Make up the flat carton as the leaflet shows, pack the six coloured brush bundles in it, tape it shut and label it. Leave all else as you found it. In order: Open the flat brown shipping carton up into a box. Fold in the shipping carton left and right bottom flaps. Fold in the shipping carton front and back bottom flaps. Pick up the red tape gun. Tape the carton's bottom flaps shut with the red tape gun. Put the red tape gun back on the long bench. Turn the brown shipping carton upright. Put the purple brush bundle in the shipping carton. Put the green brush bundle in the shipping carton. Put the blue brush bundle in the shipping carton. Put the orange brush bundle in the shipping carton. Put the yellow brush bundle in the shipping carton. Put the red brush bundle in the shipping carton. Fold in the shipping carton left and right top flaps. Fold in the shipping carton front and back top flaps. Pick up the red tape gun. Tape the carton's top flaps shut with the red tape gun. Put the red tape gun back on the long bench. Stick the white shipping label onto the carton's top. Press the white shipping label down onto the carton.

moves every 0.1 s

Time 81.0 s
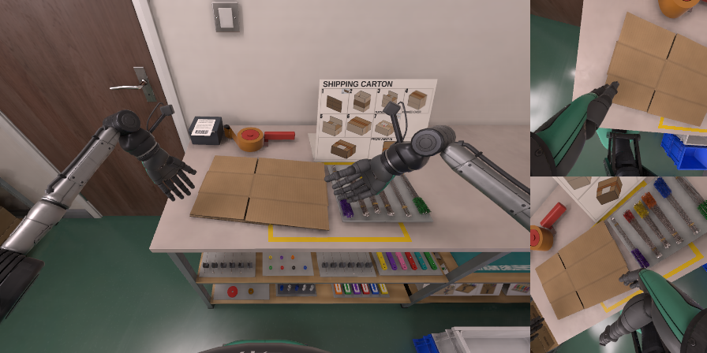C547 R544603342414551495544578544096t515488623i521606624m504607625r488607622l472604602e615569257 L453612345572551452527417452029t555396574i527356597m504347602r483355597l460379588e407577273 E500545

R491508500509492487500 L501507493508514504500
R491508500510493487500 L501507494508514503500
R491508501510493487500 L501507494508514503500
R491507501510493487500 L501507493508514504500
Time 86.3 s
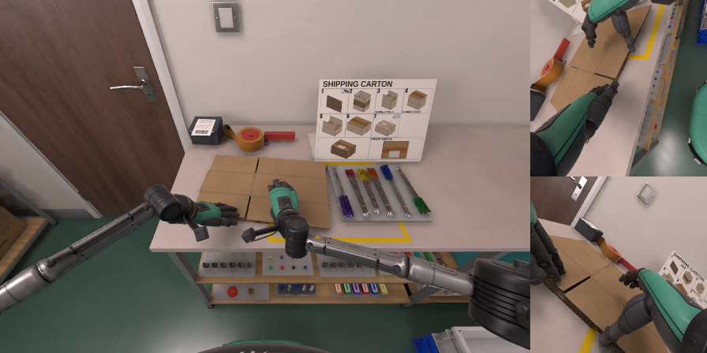C547 R508637351494589545488455588096t515486623i521606624m504607625r488607622l472604602e590584272 L461643328486598485437480425031t555396574i527356597m504343598r483355597l460379588e397581255 E500545

R501493503 Lm501509510
R501492503 Lm501510511
R501492503t499503501e502495504 Lm501510511
R501491503t499504501 Lm501511512
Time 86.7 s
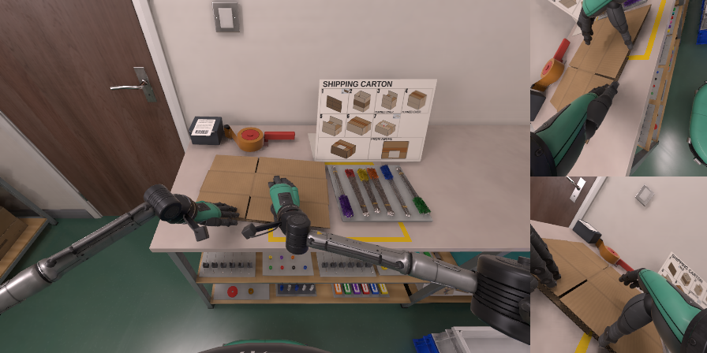C547 R509634352494589545488454588096t515487623i521606624m504607625r488607622l472604602e590583273 L462643328486598485437480425030t555396574i527356597m504344599r483355597l460379588e397581255 E500545

R501492502 Lm501511512
R500492501t500501500 Lm501512512
R500492502t500499500 Lm501512513
R500492503 Lm501512513
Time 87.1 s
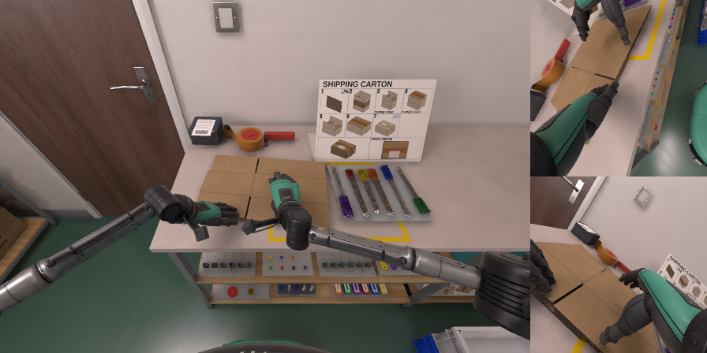C547 R509630352494589545488454588096t515488623i521606624m504607625r488607622l472604602e591581273 L462642328486598485437480425030t555396574i527356597m504345600r483355597l460379588e397581255 E500545

R500493503t500499500 Lm501512513
R500493503 Lm501512512
R500495503 Lm501511511
hold
